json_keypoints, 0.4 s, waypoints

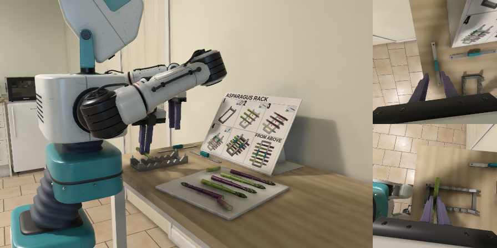R 293 132 69, 0 26 -97, 100 -1 -1, 11. L 521 318 112, -2 0 -100, 7 -100 0, 39. Base. Camera -143 -948 376, 49 85 -18, 87 -50 0
{"right": {"points": [293.4, 100.9, 185.3, 277.7, 131.8, 69.4, 308.3, 131.6, 69.2]}, "left": {"points": [522.9, 318.0, 231.6, 523.0, 288.3, 111.6, 519.2, 347.2, 111.5]}, "base": [0.0, 0.0, 0.000]}

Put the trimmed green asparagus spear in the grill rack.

{"right": {"points": [289.2, 119.8, 172.3, 279.1, 150.8, 56.4, 299.1, 151.1, 56.5]}, "left": {"points": [523.6, 339.1, 231.3, 524.9, 310.3, 111.2, 521.1, 369.2, 111.5]}}
